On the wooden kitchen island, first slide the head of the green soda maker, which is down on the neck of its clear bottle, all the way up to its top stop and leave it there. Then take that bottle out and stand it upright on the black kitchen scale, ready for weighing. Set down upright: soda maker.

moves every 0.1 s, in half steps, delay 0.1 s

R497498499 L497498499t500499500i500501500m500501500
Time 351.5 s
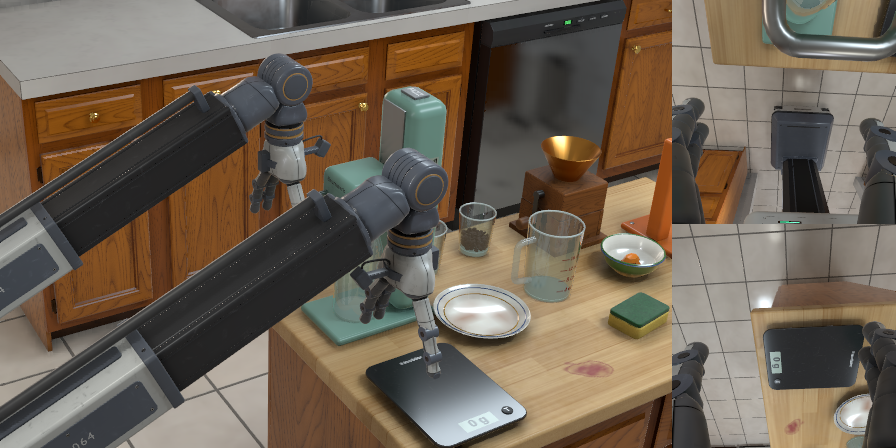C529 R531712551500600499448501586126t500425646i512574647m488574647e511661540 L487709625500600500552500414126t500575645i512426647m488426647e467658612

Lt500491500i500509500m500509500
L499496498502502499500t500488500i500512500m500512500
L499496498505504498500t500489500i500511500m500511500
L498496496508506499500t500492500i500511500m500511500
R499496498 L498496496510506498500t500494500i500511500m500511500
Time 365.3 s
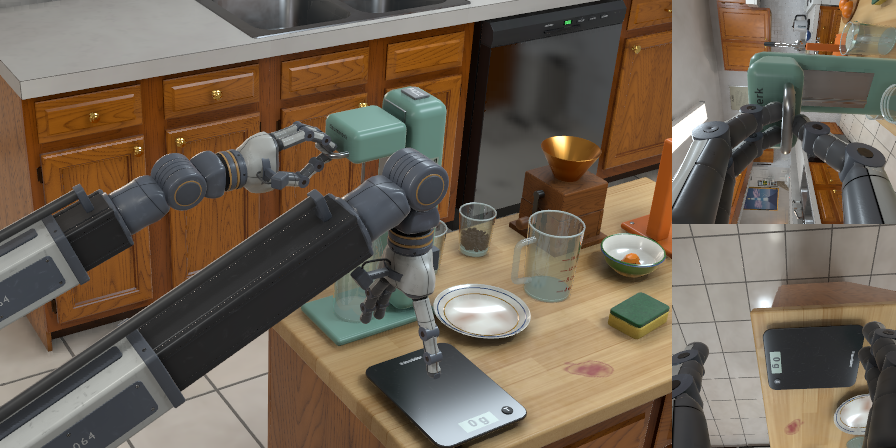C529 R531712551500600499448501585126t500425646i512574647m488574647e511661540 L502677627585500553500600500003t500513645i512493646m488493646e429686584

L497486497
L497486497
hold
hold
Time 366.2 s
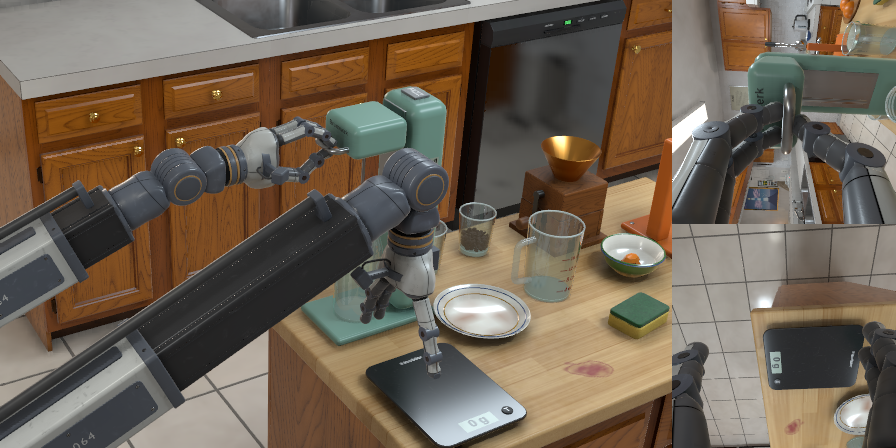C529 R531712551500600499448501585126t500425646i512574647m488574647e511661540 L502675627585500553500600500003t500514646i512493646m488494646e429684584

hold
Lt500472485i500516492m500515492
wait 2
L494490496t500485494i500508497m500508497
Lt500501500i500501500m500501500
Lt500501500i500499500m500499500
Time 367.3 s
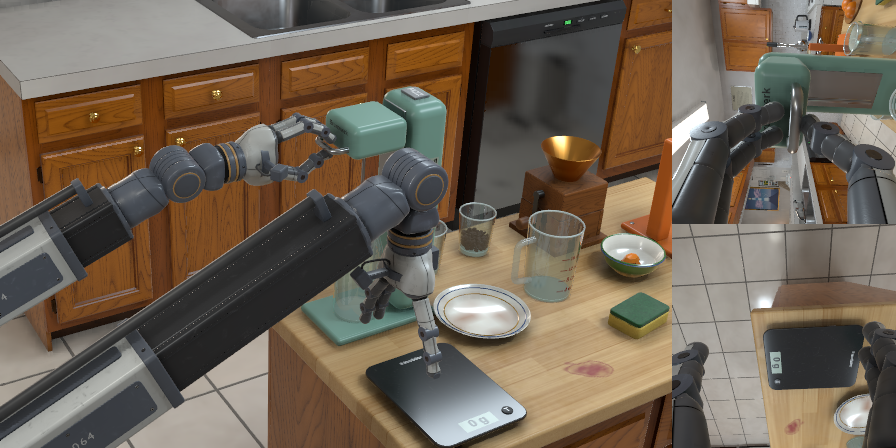C529 R531712551500600499448501585126t500425646i512574647m488574647e511661540 L502673627585500553500600501014t500522647i512491646m488491646e429683584

Lt500512498
L497500499t500507500
Lt500499500i500495500m500495500
Li500498500m500498500
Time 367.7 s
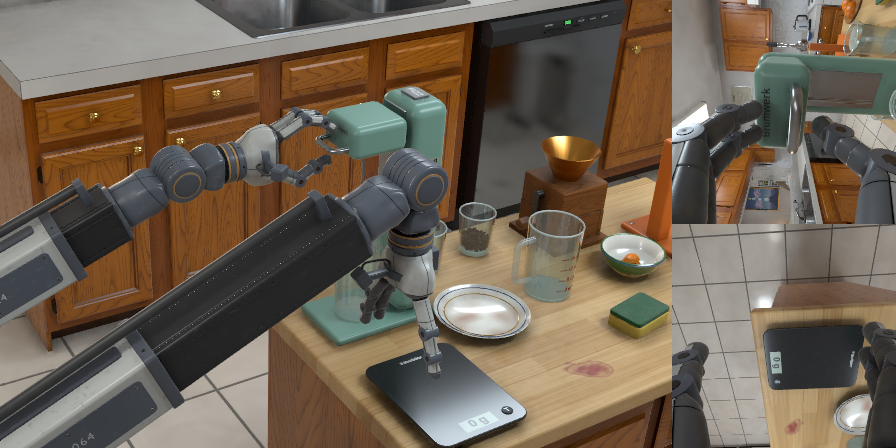C529 R531712551500600499448501585126t500425646i512574647m488574647e511661540 L502674627585500553500600501042t500533645i512474647m488474647e429683584

Lt500497500
hold
hold
L494496496
L489496494
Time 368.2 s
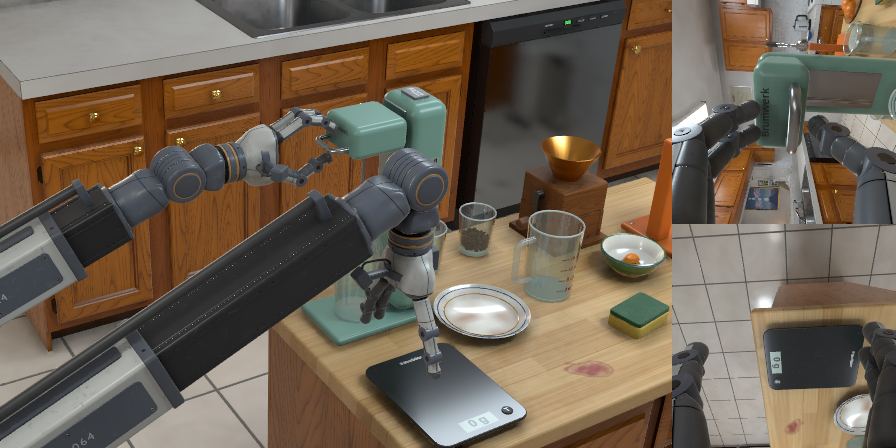C529 R531712551500600499448501585126t500425646i512574647m488574647e511661540 L502674627585500553500600501039t500529645i512473647m488473647e429683584

L480496489
L470496487
L461490487
L458486490
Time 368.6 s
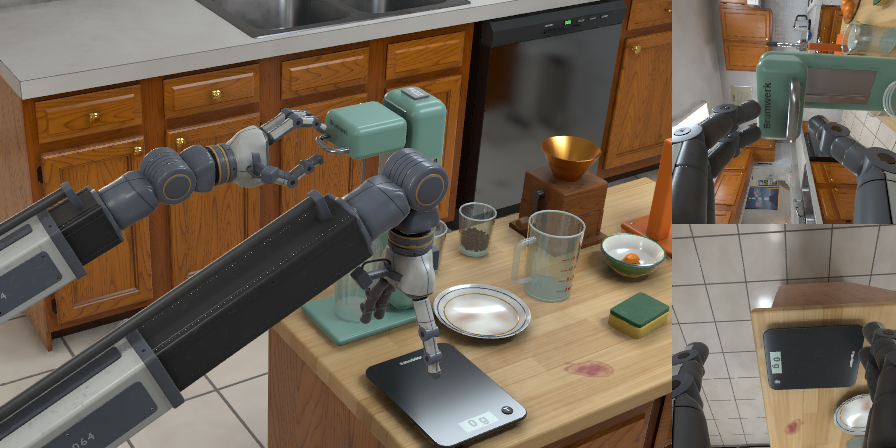C529 R531712551500600499448501585126t500425646i512574647m488574647e511661540 L497673625585500553500600501039t500529645i512473647m488473647e426683582

L456482496
L456478500
L457474506
L459470512
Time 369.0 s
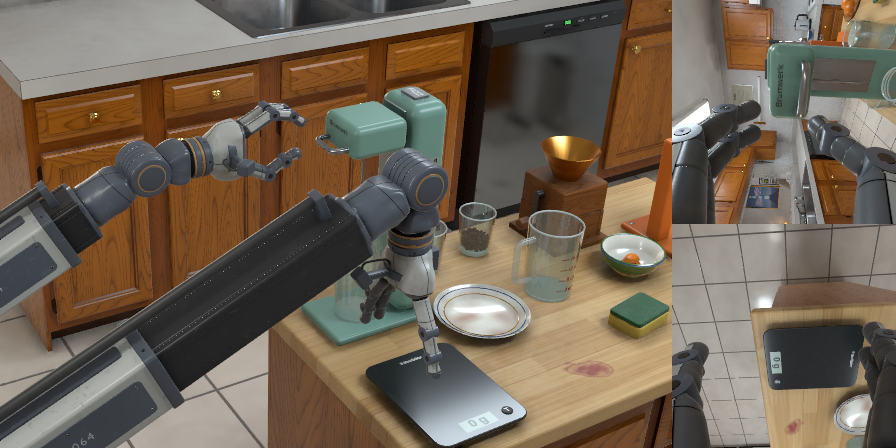C529 R531712551500600499448501585126t500425646i512574647m488574647e511661540 L489670624585500553500600501039t500529645i512473647m488473647e418682581

L458466519
L458466524
L461464526
L466466526
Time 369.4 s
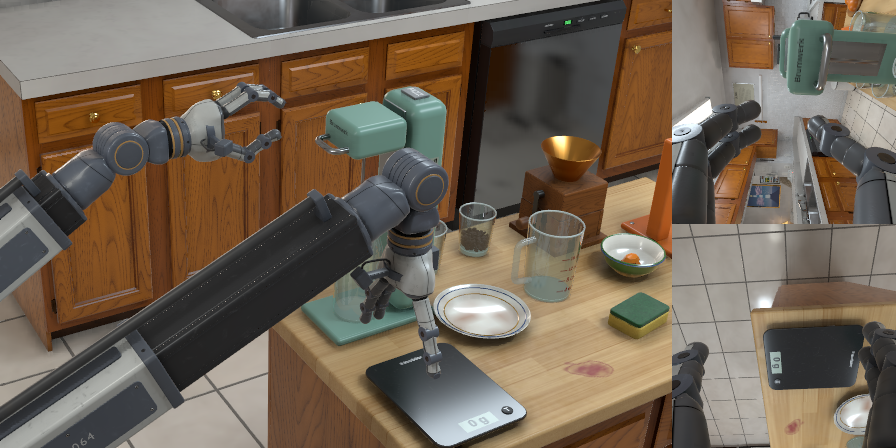C529 R531712551500600499448500585126t500425646i512574647m488574647e511661540 L481664629585500553500600501039t500529645i512473647m488473647e412677583

L476472520
L484480514
hold
L496496502
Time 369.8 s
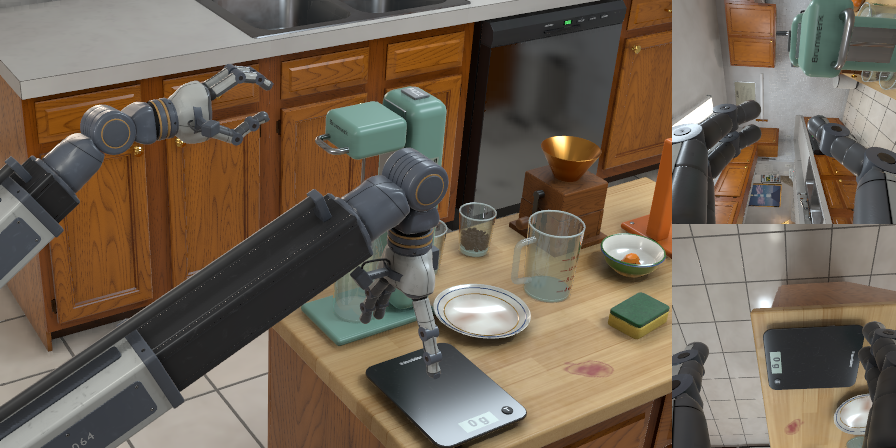C529 R531712551500600499448501585126t500425646i512574647m488574647e511661540 L476659632585500553500600501039t500529645i512473647m488473647e408673587

L497498499
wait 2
R497498499499498498500
R498500501497496497500
R498500501494494496500
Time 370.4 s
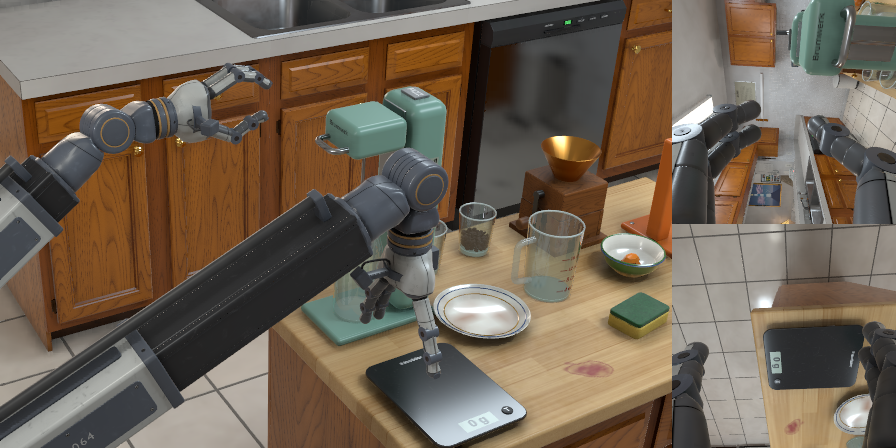C529 R531712551500600499448501585126t500425646i512574647m488574647e511661540 L476659633585500553500600501039t500529645i512473647m488473647e408673587

R499502503493490494500
R497504503490486492500
R495506504486484489500
R493506510482480489500
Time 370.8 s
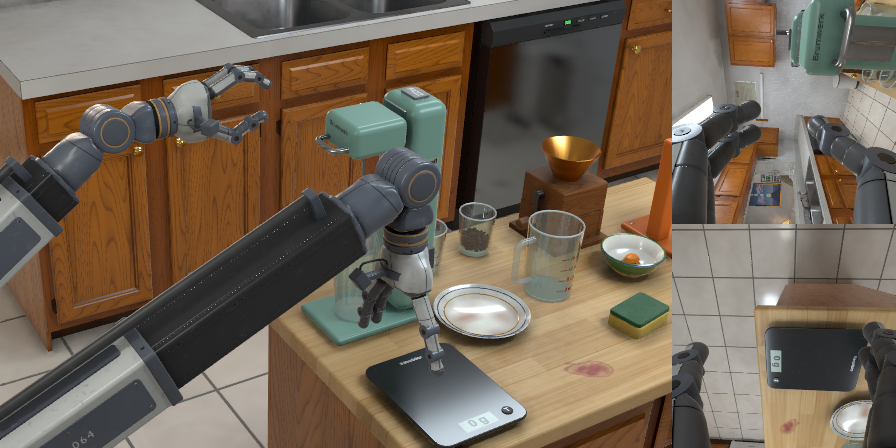C529 R531713552505600494442507581126t500425646i512574647m488574647e509662543 L476659633585500553500600501039t500529645i512473647m488473647e408673587

R494508511479476488500
R493510514477472484500
R491512515476472482500
R489512518476472482500
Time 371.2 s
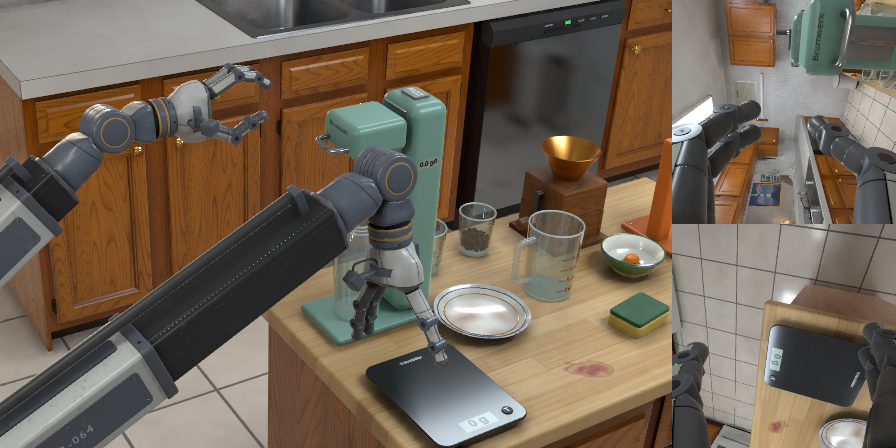C529 R530715554516597482431524569126t500425646i512574647m488574647e502665551 L476659633585500553500600501039t500529645i512473647m488473647e408673587

R488512521477472484500
R488510521477470484500
R486510522476470482500
R484512523476472482500
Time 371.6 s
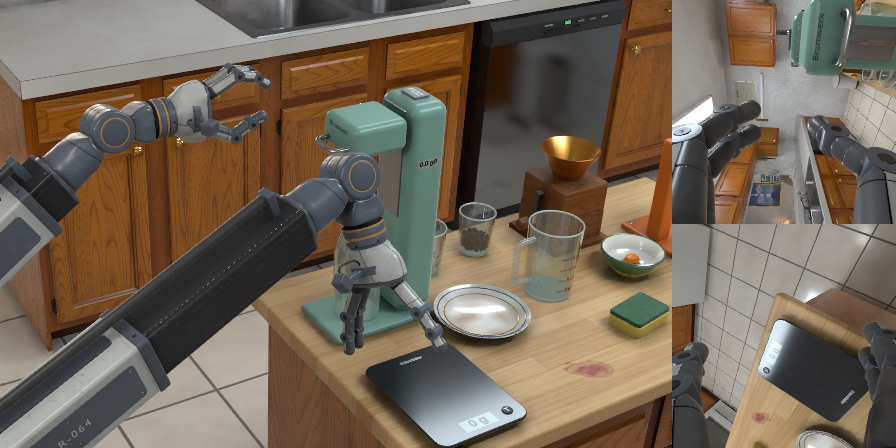C529 R528718558532590471423542548126t500425646i512574647m488574647e492671559 L476659633585500553500600501039t500529645i512473647m488473647e408673587

R483514525475472483500
R483512525475472483500
R482512528477470484500
R482512528477470484500
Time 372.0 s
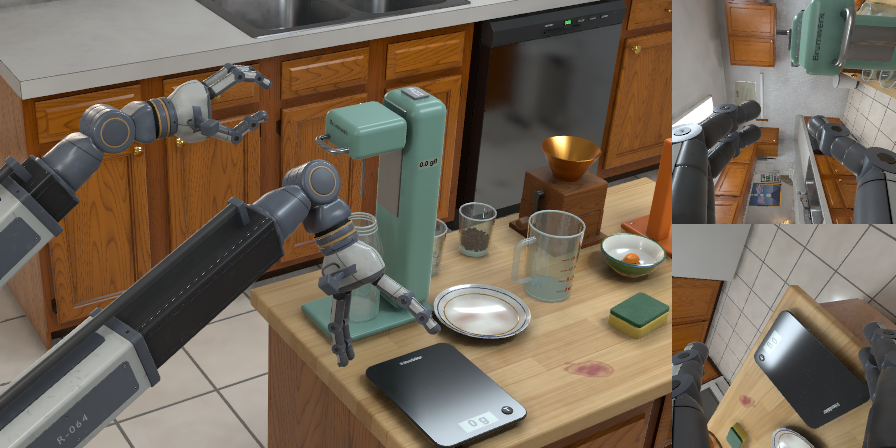C529 R526720563549580465422558523126t500425646i512574647m488574647e481679567 L476659633585500553500600501039t500529645i512473647m488473647e408673587

R482512528476470482500
R481514531476472482500
R481514531477472484500
R480514533477472484500
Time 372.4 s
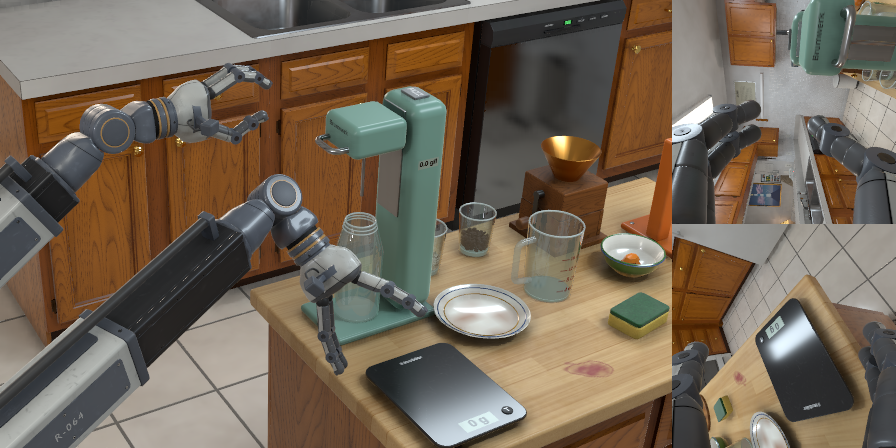C529 R523723569566567465428569496126t500425646i512574647m488574647e469688571 L476659633585500553500600501039t500529645i512473647m488473647e408673587

R480512533476470482500
R479512536476470482500
R480512533477472484500
R480512533477472484500
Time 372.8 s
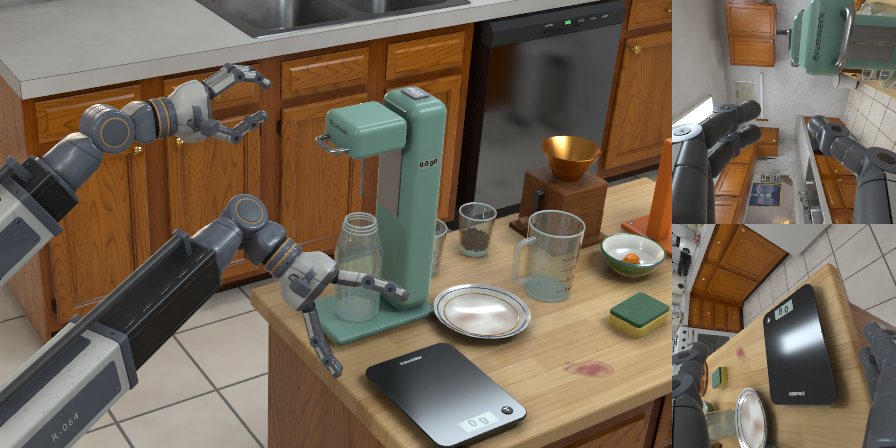C529 R519726576580552470440574470126t500425646i512574647m488574647e458698574 L476659633585500553500600501039t500529645i512473647m488473647e408673587

R481514535476470482500
R480512538476470482500
R480512538477472484500
R480512538477472484500
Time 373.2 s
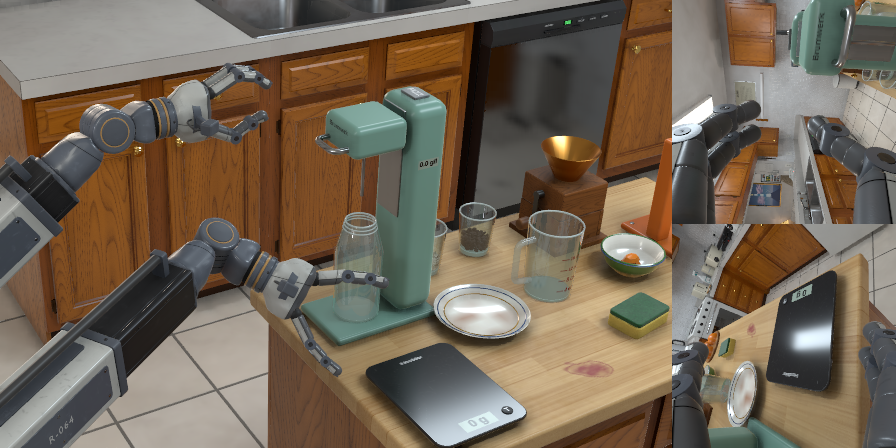C529 R516729584590538480458574447126t500425646i512574647m488574647e450708575 L476659633585500553500600501039t500529645i512473647m488473647e408673587

R482512537476470482500
R482512537475470483500
R482510539477470484500
R482510539477472484500
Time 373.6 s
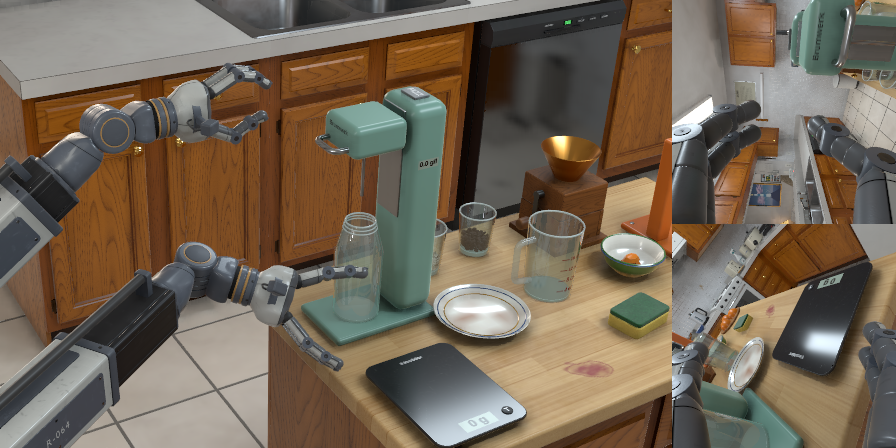C529 R512731593597524494479567428126t500425646i512574647m488574647e443717574 L476659633585500553500600501039t500529645i512473647m488473647e408673587

R484508538477472484500
R484508538476470482500
R483508536476470482500
R485508535477470484500
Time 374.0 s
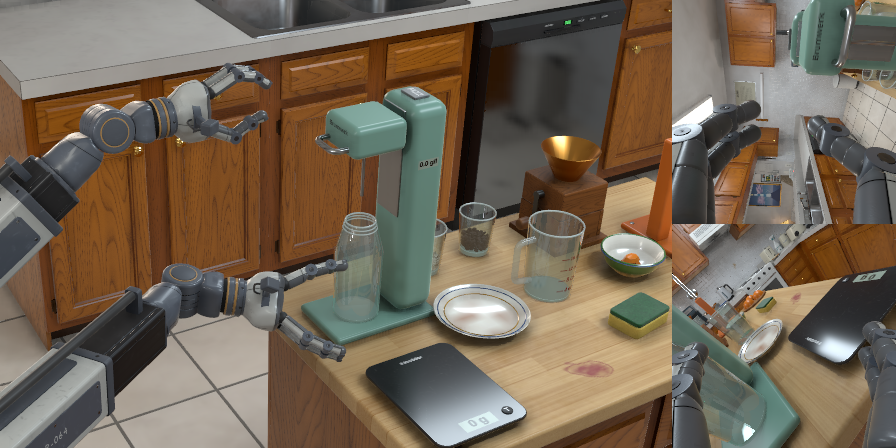C529 R509733602599513511502555416126t500425646i512574647m488574647e439724572 L476659633585500553500600501039t500529645i512473647m488473647e408673587

R485508535477470484500
R487508534477470484500
R487508534476472485500
R490508535475472483500
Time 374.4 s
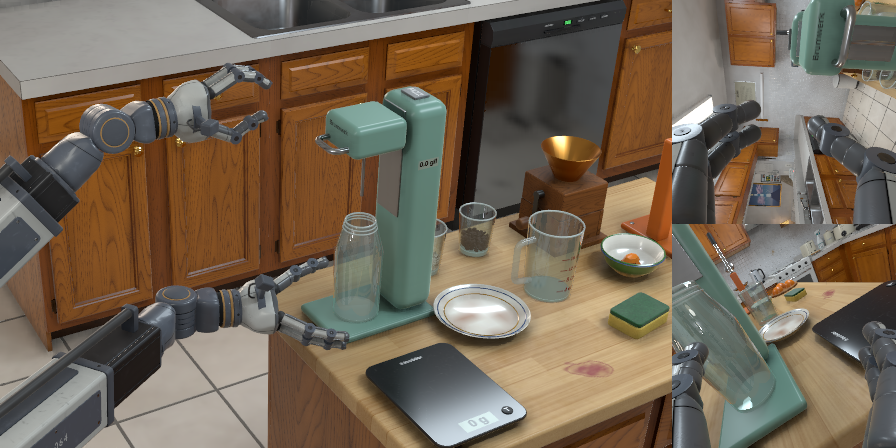C529 R506735610595504530526539411126t500425646i512574647m488574647e438730569 L476659633585500553500600501039t500529645i512473647m488473647e408673587

R492506535476470482500
R495504533479470483500
R496504530480474485500
R496502526481476487500
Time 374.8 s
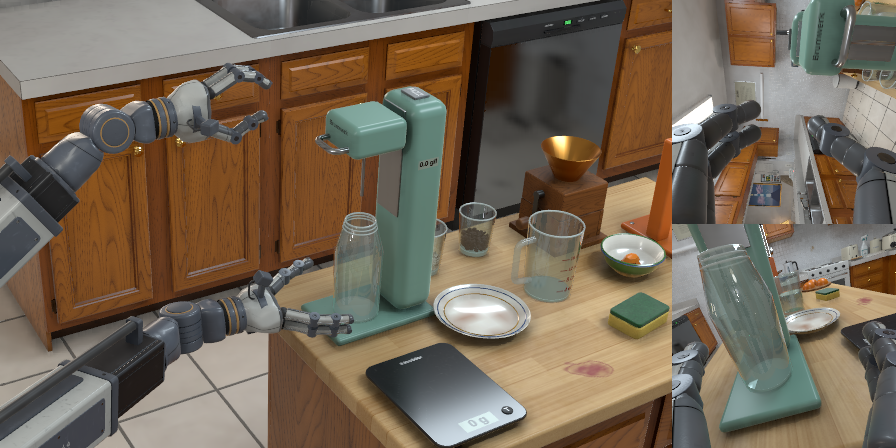C529 R504737618588500548547519414126t500425646i512574647m488574647e440734566 L476659633585500553500600501039t500529645i512473647m488473647e408673587

R497500521484480490500
R498498514488484492500
R497498512490488493500
R499498507493490494500
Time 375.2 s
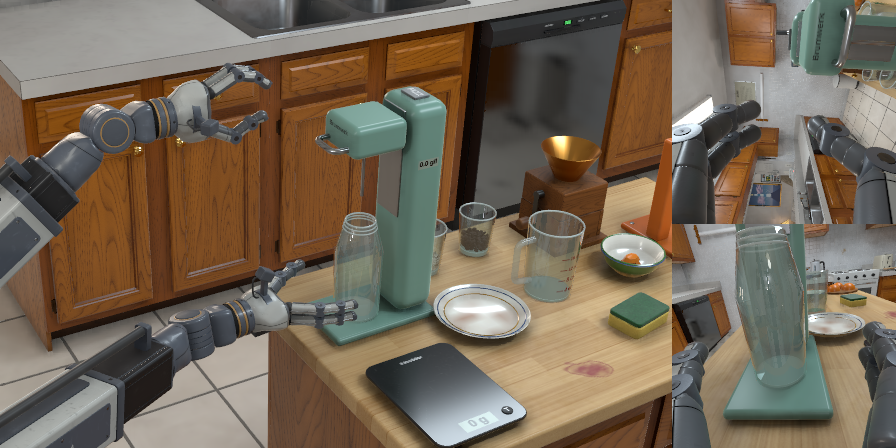C529 R503738623580500560560505420126t500425646i512574647m488574647e443735564 L476659633585500553500600501039t500529645i512473647m488473647e408673587

R500498504
R500498500497498499500
hold
R499496498
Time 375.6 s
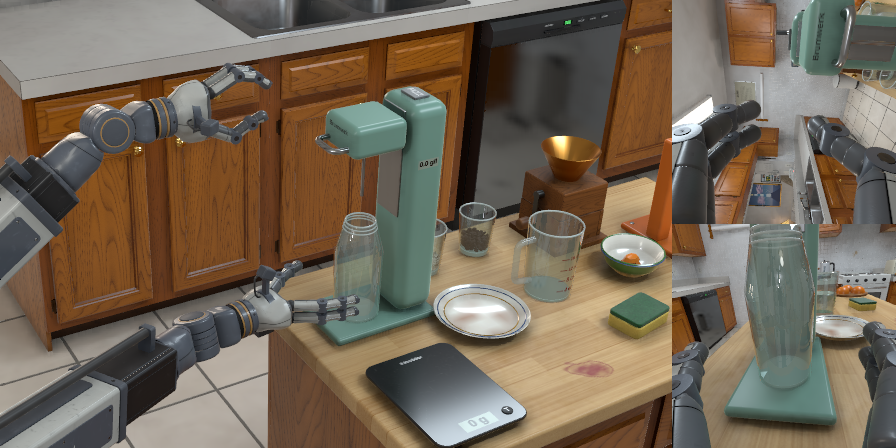C529 R503738624577500563563501423126t500425646i512574647m488574647e445735564 L476659633585500553500600501039t500529645i512473647m488473647e408673587

hold
Rt500504500i500496500m500496500
R503498501t500512500i500488500m500488500
R506498504t500512500i500489500m500489500
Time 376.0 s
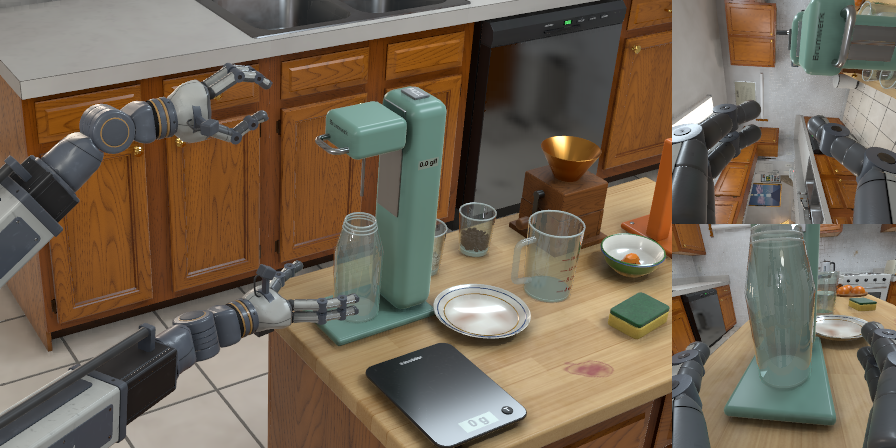C529 R503738624577500564564500423126t500428646i512571647m488571647e445734564 L476659633585500553500600501039t500529645i512473647m488473647e408673587

R513496509t500503501i500498501m500498501
R517496514t500513502i500491502m500491502
R524496520t500500499i500497499m500497499
R528498523t500499498i500499498m500499498
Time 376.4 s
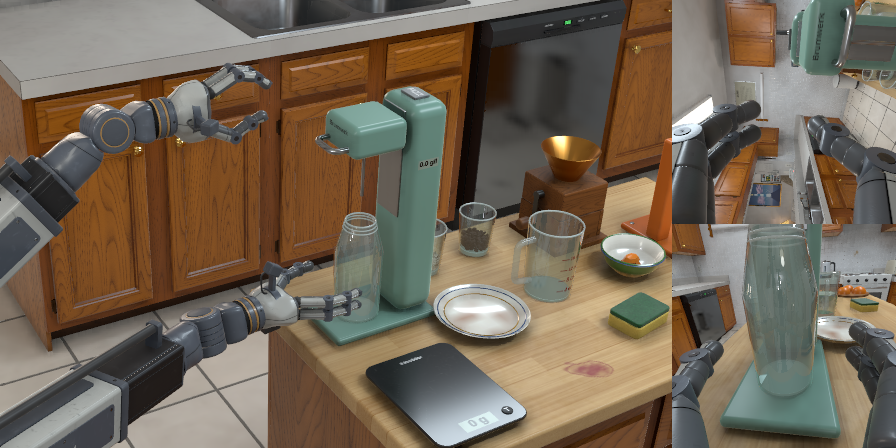C529 R506738627577500563563500423102t500441648i512560648m488560648e447734566 L476659633585500553500600501039t500529645i512473647m488473647e408673587

R531498525t500501500i500500499m500500499
R531498525t500519501i500487501m500487501
R530498523t500499500i500501500m500501500
R530498522
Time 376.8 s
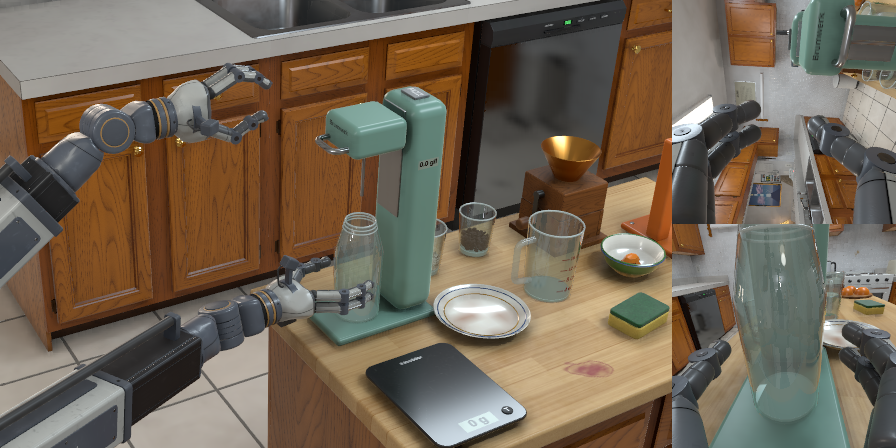C529 R512738632577500564563500423088t500449647i512554648m488554648e453735572 L476659633585500553500600501039t500529645i512473647m488473647e408673587

R526496519t500490498
R523496516
R516496510
R509498505
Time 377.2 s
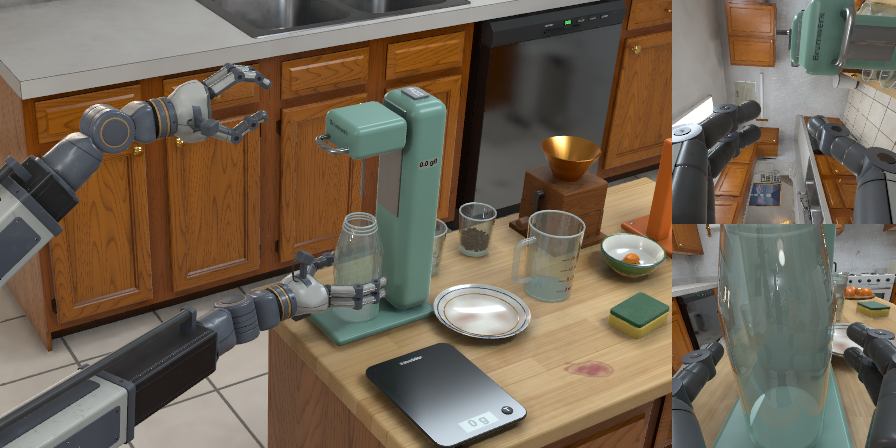C529 R518738637577500563563500423105t500439646i512560647m488560647e458735576 L476659633585500553500600501039t500529645i512473647m488473647e408673587

hold
hold
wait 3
R497494499
hold
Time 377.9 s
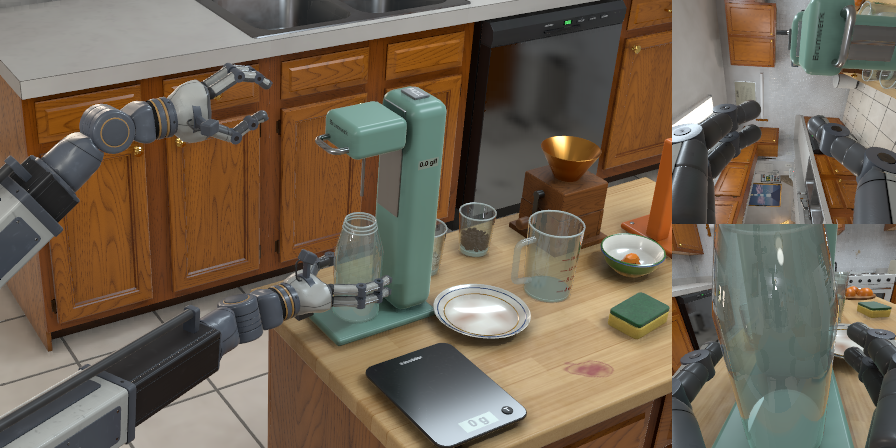C529 R519738637577500564564500423105t500439645i512561647m488561647e459735577 L476659633585500553500600501039t500529645i512473647m488473647e408673587

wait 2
Rt500507500i500496500m500496500
hold
Ri500496500m500496500
Rt500501500i500495500m500496500
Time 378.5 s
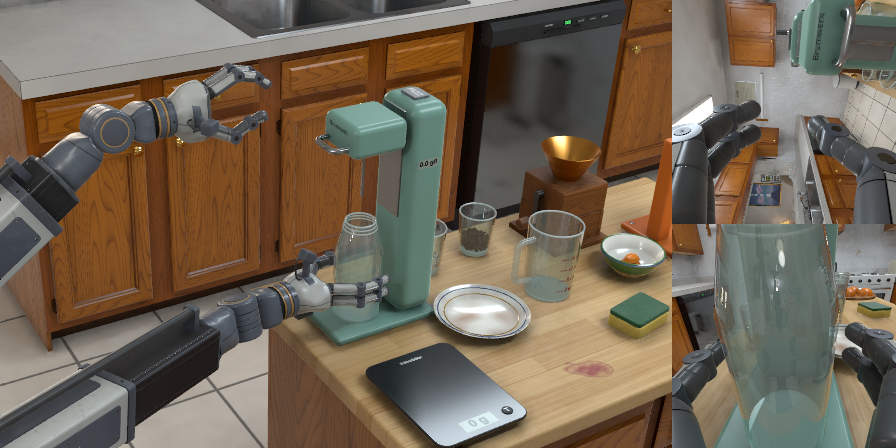C529 R518737637577500564564500423097t500444645i512558647m488558647e459735577 L476659633585500553500600501039t500529645i512473647m488473647e408673587

Rm500495500
Rt500501500i500495500m500495500
Rt500502500i500495500m500495500
Rt500503500i500495500m500495500
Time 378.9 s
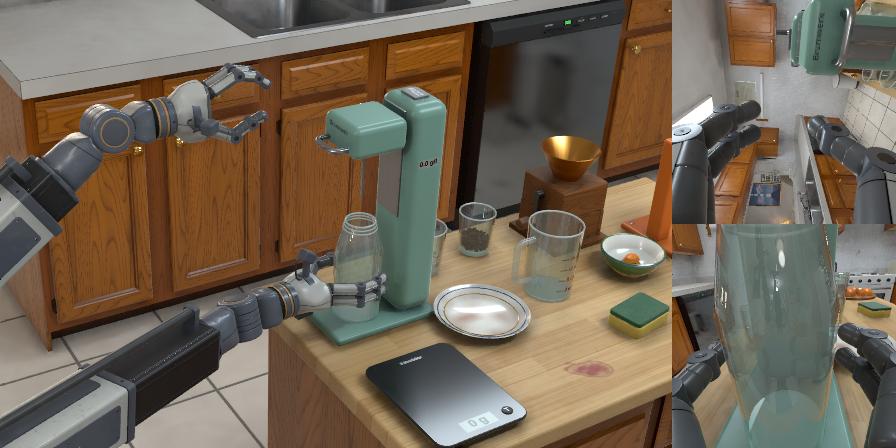C529 R518737637577500564564500423090t500445645i512552647m488552647e459735577 L476659633585500553500600501039t500529645i512473647m488473647e408673587

Rt500503500i500495500m500495500
Rt500503500i500495500m500495500
Rt500504500i500495500m500495500
Rt500504500i500495500m500495500
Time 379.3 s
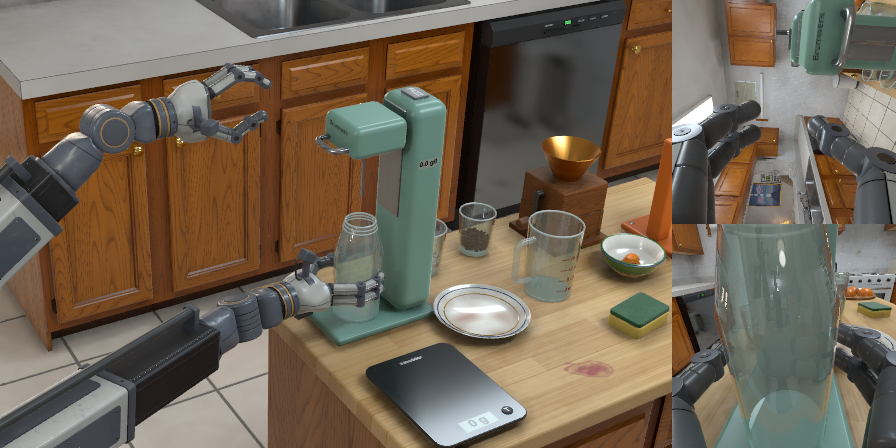C529 R518737637577500564564500423081t500448645i512546647m488546647e459735577 L476659633585500553500600501039t500529645i512473647m488473647e408673587

Rt500504500i500495500m500495500
Rt500500501i500499500m500499500
Rt500508500i500495500m500495500
Rt500517499i500489499m500489499
Rt500523497i500484498m500484498
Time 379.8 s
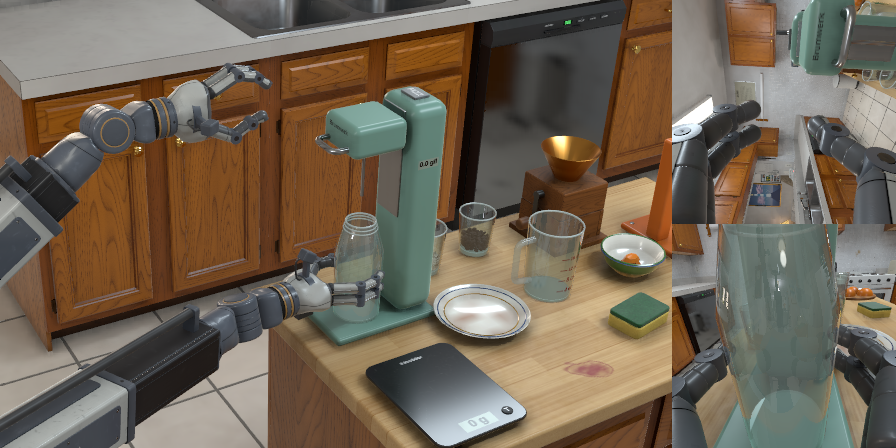C529 R518737637577500564564500423076t500451646i512544647m488543647e459735577 L476659633585500553500600501039t500529645i512473647m488473647e408673587

Rt500521498
Rt500523498i500482498m500482498
Rt500522498
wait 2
R499494498
R499490498
R497484499
R497480497
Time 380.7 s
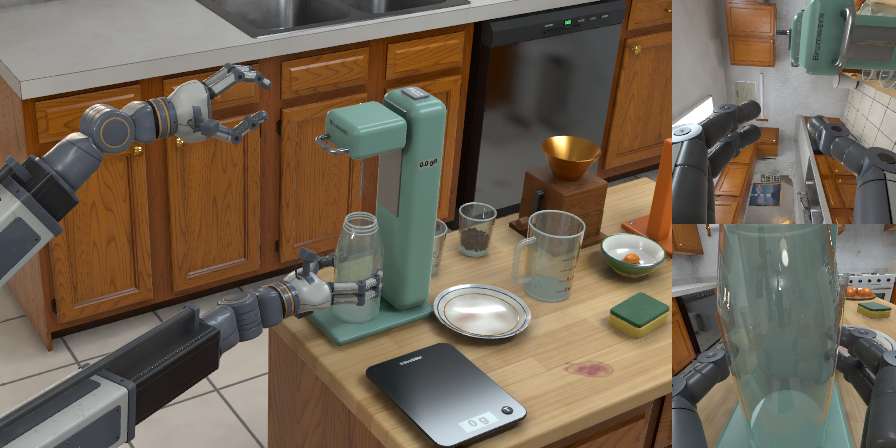C529 R518737637577500563563500423074t500452645i512543646m488543647e459734577 L476659633585500553500600501039t500529645i512473647m488473647e408673587

R497478497
R497480497
R496482495
R495486494
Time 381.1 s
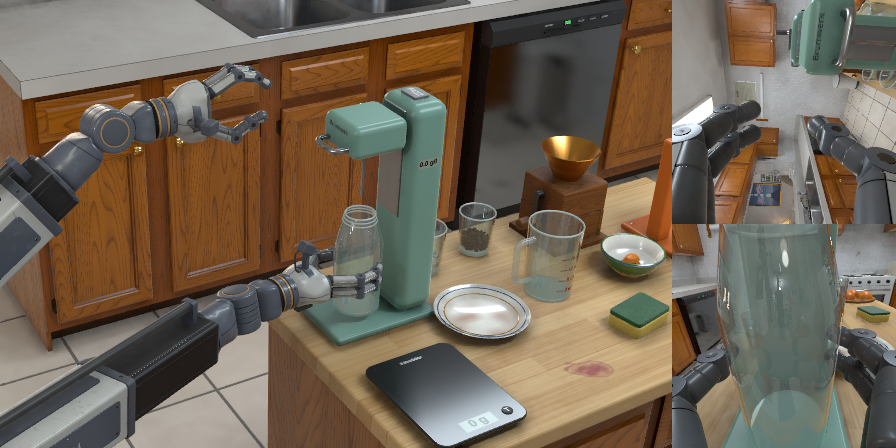C529 R518733637577500564564500423074t500452645i512543646m488543647e459731577 L476659633585500553500600501039t500529645i512473647m488473647e408673587

R494490492502502499500
R493494490
R492496486500502500500
R493498484500504500500
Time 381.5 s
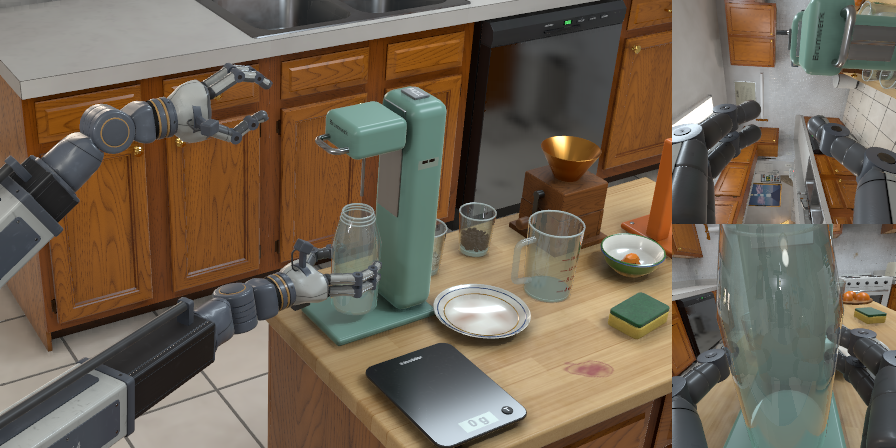C529 R517732635578500563563501422074t500452645i512543646m488543647e457730576 L476659633585500553500600501039t500529645i512473647m488473647e408673587

R493498479500504500500
R494498476500504500500
R496496471500504500500
R499496470500506500500
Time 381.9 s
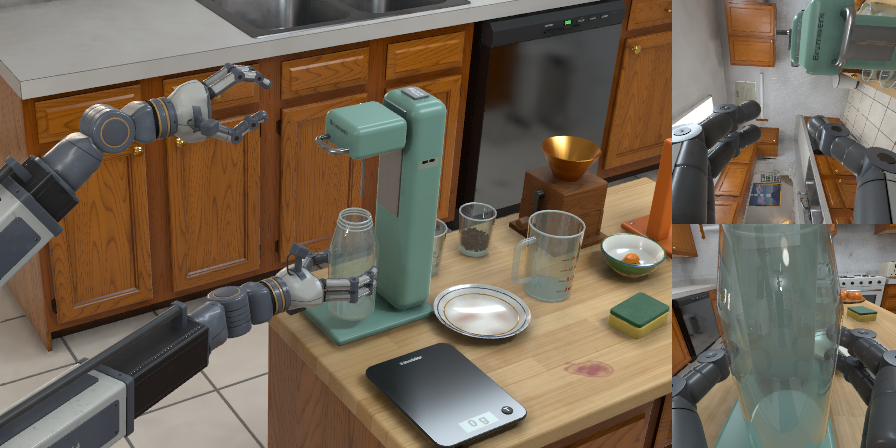C529 R516732631579500561561501421074t500452645i512543646m488543647e455730573 L476659633585500553500600501039t500529645i512473647m488473647e408673587

R506496464500506500500
R509496461500506500500
R511496457500506500500
R513498457500506500500
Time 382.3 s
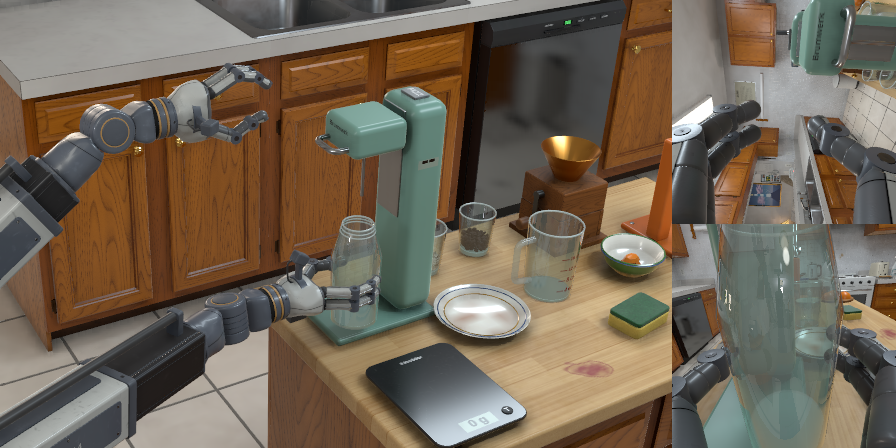C529 R517732624582500558558501418074t500452645i512543646m488543647e455730568 L476659633585500553500600501039t500529645i512473647m488473647e408673587

R519498454500506500500
R521498455500506500500
R526498455500506500500
R528498454500506500500
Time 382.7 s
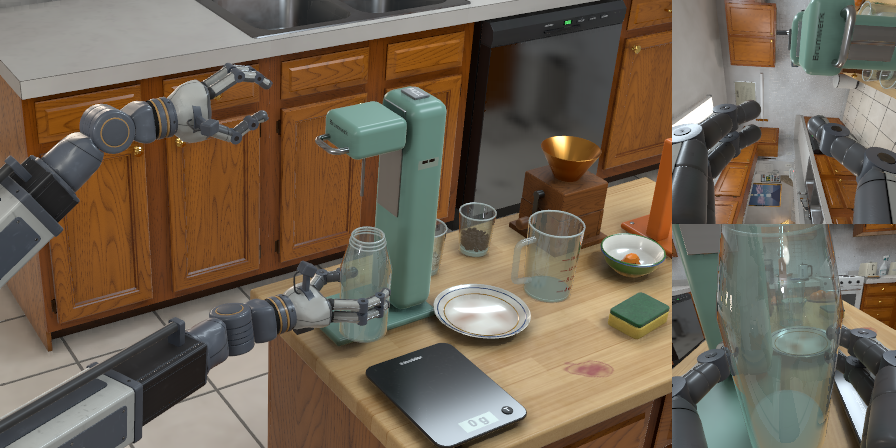C529 R521732615584500554554501416074t500452645i512543646m488543647e456730562 L476659633585500553500600501039t500529645i512473647m488473647e408673587

R528496454500506500500
R529496454500506500500
R532496455500506500500
R534498454502506499500
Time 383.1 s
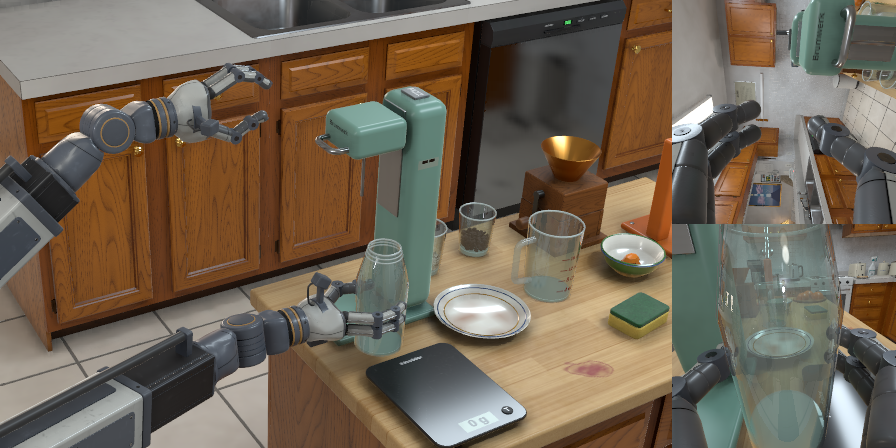C529 R528732606586500551551500414074t500452645i512543646m488543647e460730556 L476659633585500553500600501039t500529645i512473647m488473647e408673587

R534496454502506499500
R536494453500506500500
R537494457500506500500
R540498458500506500500
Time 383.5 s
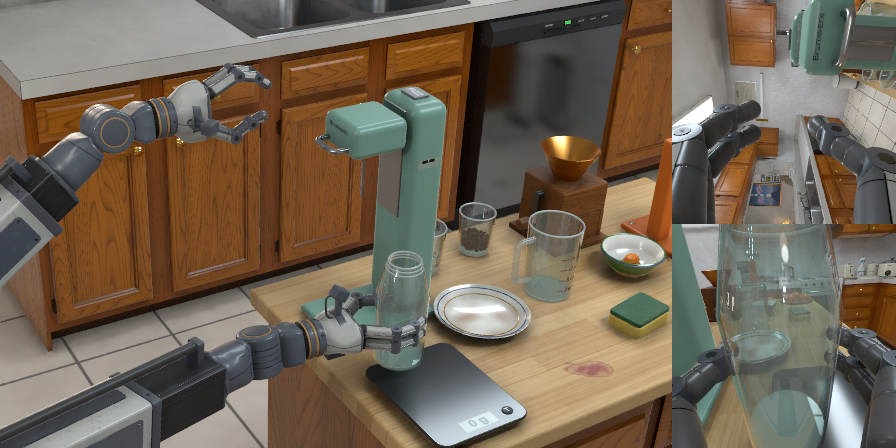C529 R536732597588500547547501412074t500452645i512543646m488543647e465730550 L476659633585500553500600501039t500529645i512473647m488473647e408673587

R537500461500506500500
R534498463500506500500
R531498466
R527500472500504500500
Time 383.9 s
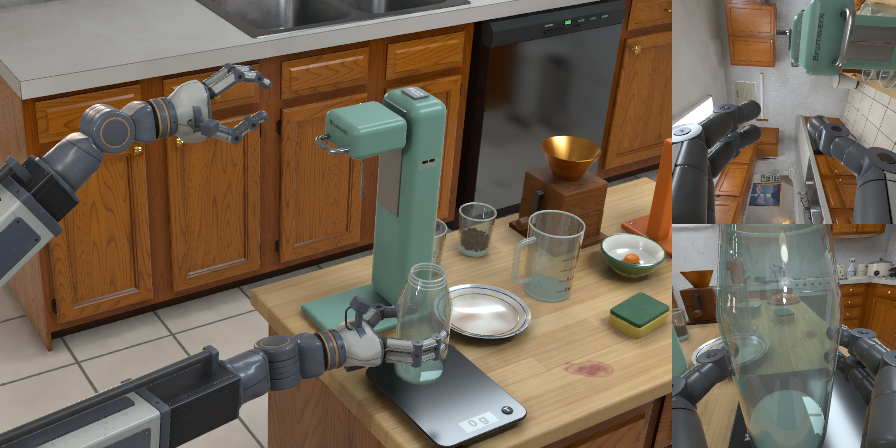C529 R543732589590500544544501410074t500452645i512543646m488543647e470730545 L476659633585500553500600501039t500529645i512473647m488473647e408673587

R524500476500504500500
R519500478500504500500
R516502482500504500500
R515502484
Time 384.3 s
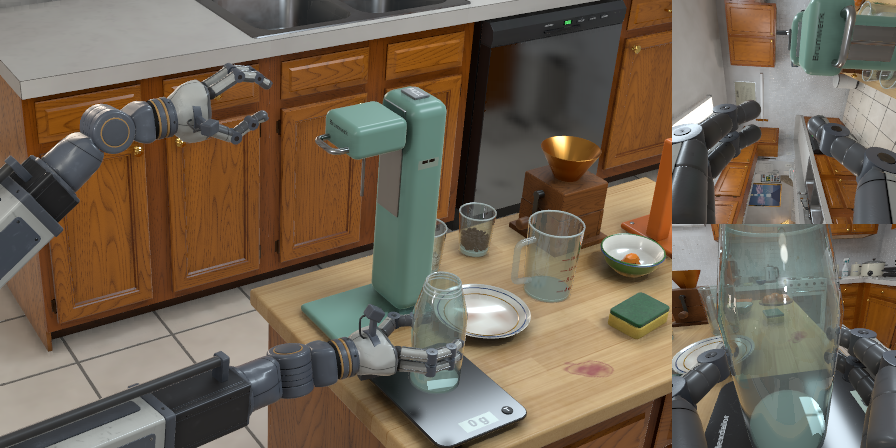C529 R548733584591500542542501409074t500452645i512543646m488543647e475731543 L476659633585500553500600501039t500529645i512473647m488473647e408673587

R512502488
R508502490500502500500
R504500494
R503500497
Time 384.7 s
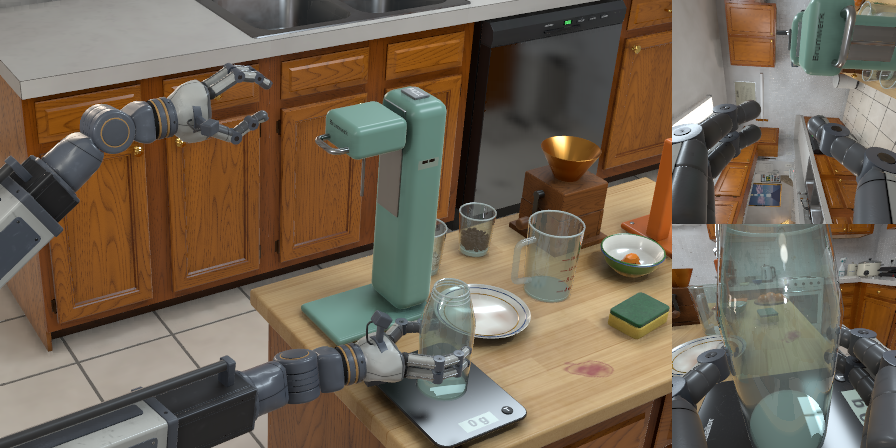C529 R551734582592500540540501408074t500452645i512543646m488543647e477732541 L476659633585500553500600501039t500529645i512473647m488473647e408673587

hold
R499498498
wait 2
R497500499
R497502499
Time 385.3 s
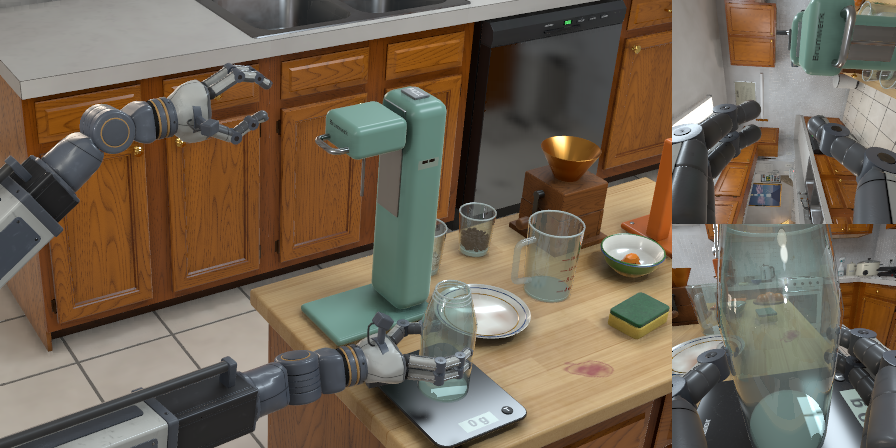C529 R551735582592500540540501408074t500452645i512543646m488543647e477732541 L476659633585500553500600501039t500529645i512473647m488473647e408673587

R497504499
R497504499
hold
R500500500
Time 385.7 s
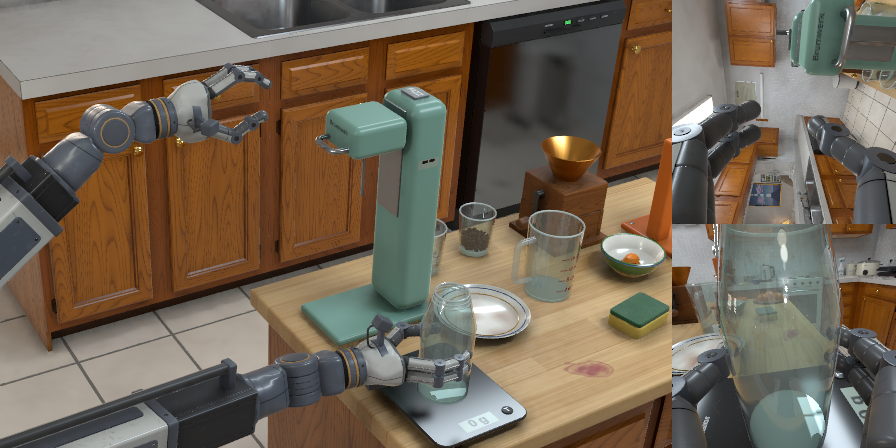C529 R551736582592500540540501408074t500452645i512543646m488543647e477733541 L476659633585500553500600501039t500529645i512473647m488473647e408673587

R500500500
hold
hold
hold
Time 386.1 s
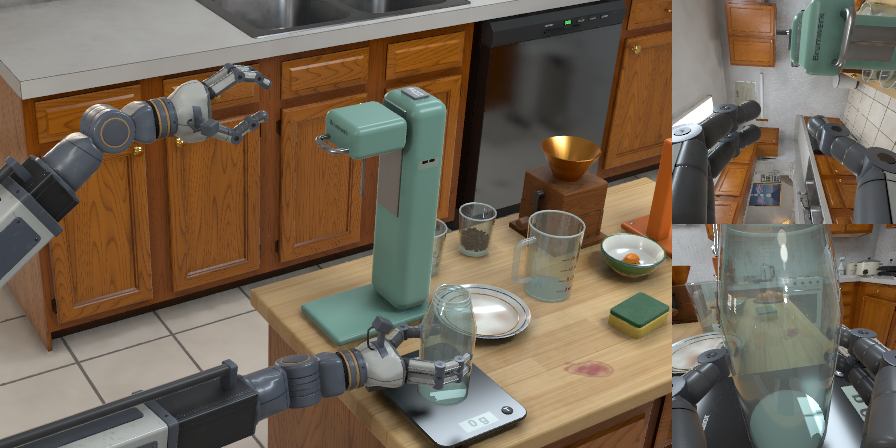C529 R551736582592500540540501408074t500452645i512543646m488543647e477733542 L476659633585500553500600501039t500529645i512473647m488473647e408673587

R497498499
R499500498
hold
hold
hold
